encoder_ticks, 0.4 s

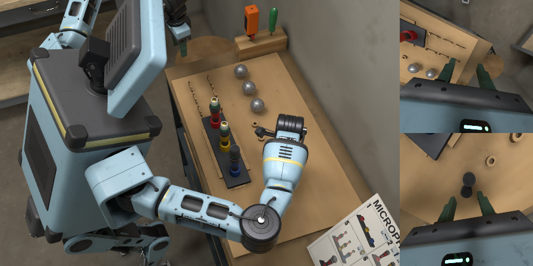R joints 115 54 -89 102 89 -90 93, 511 -300 70, -1 -1 -100, 71 70 -1, 49. L joints 149 46 -105 118 -66 88 -113, 421 198 209, 0 0 -100, 1 100 0, 50. Torso joints 405. Base. Camera 23 -818 1291, 22 52 -83, 88 -48 -6
3356,2664,1035,3204,3058,1020,3102,49,3748,2575,852,3386,1292,3050,764,50,405,0,0,2048

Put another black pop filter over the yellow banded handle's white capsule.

3334,2663,1030,3203,3040,1041,3101,49,3748,2574,852,3386,1292,3050,764,50,405,0,0,2048
